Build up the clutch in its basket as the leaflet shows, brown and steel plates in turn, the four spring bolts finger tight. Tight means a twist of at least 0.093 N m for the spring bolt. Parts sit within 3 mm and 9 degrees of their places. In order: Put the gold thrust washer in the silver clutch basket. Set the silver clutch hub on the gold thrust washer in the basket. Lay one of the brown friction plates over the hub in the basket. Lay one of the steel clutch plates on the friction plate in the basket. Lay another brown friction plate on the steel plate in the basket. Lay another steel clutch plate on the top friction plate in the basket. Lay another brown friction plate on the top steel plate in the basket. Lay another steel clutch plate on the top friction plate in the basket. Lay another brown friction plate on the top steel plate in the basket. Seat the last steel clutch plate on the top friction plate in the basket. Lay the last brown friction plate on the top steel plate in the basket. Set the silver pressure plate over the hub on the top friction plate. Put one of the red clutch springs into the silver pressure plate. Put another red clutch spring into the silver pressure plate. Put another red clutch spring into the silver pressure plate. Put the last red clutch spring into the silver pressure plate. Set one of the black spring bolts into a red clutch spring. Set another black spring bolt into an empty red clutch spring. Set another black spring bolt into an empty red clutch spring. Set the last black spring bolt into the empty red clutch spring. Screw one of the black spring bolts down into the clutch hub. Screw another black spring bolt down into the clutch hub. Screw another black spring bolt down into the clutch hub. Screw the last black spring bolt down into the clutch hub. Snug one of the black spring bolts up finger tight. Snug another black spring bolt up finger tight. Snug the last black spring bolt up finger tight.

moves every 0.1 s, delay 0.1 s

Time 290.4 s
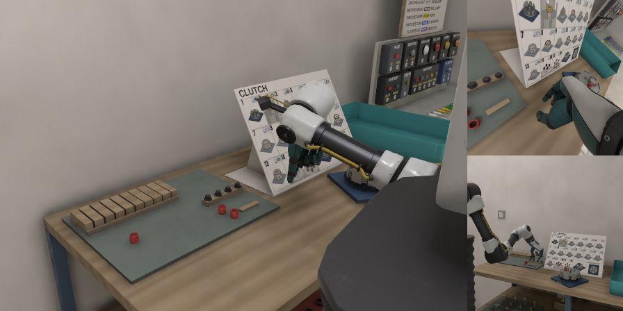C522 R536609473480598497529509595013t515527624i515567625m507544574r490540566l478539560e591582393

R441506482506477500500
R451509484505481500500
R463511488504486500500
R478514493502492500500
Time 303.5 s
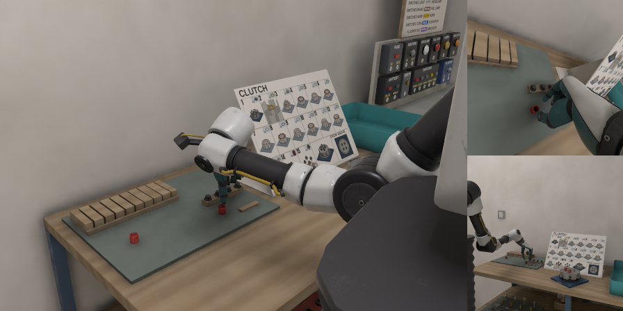C522 R497619469500600500491500600013t515527624i515567625m506543573r490540566l478539559e556576387

R500498499
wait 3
R499507498t500497500i500502500
R498516496
R499518496t500498500m500500501
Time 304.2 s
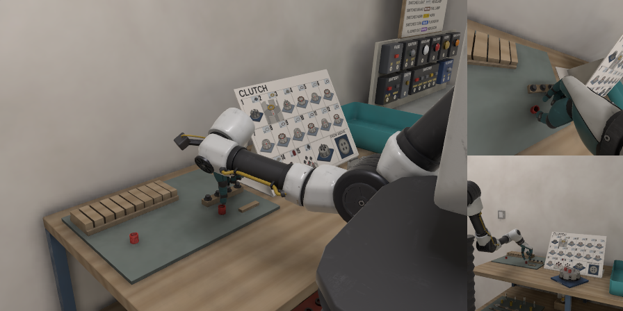C522 R497620469499600500491500600013t515527624i515567625m506543573r490540566l478539559e556576387

R500513497
R500506499
R500502499
hold
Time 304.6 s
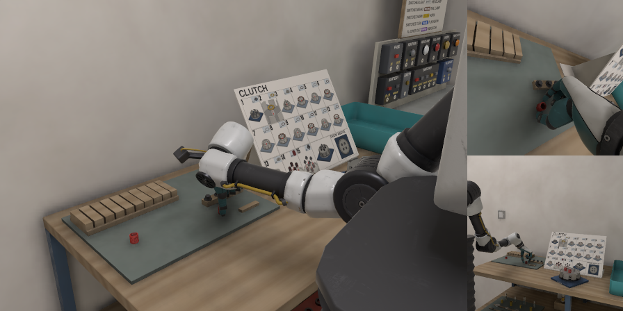C522 R497627468500600500491500600016t515525624i515569626m506543574r490540566l478539559e556576386

hold
hold
Rt500506500i500494500
hold
Rt500505500i500494500
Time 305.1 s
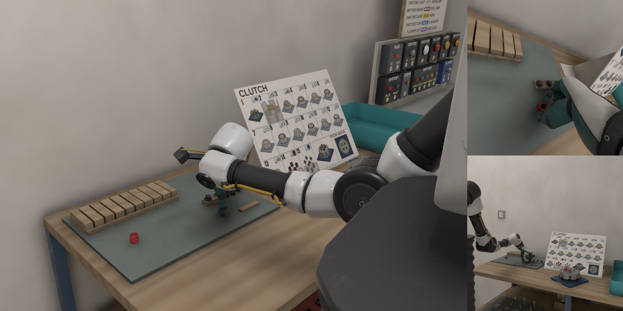C522 R497627468499600500491500600012t515528624i515566626m506543574r490540566l478539559e556576386

Rt500504500i501494500
Rt500504500i501494500
Rt500502499i500497499
Rt501506498i501493497m500500499r500500499l501500499
